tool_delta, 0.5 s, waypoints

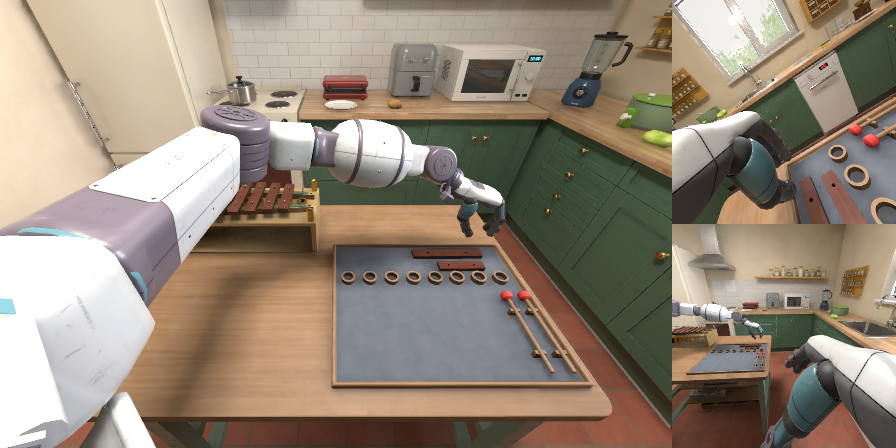R 585 218 -250, -47 83 30, 33 -15 93, 119, tips 21 -13 152, 30 130 154, 6 130 155. L 397 473 582, 23 97 0, -97 23 -1, 31, tips 21 -32 153, 34 -84 155, 9 -84 155. Base. Head 40 38. Camera 1370, 0 61 79, 100 0 0

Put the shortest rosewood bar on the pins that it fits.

R500500500500500500500t500500500i500500500m500500500 L509447548503499500501t500500500i500500500m500500500 B500500500
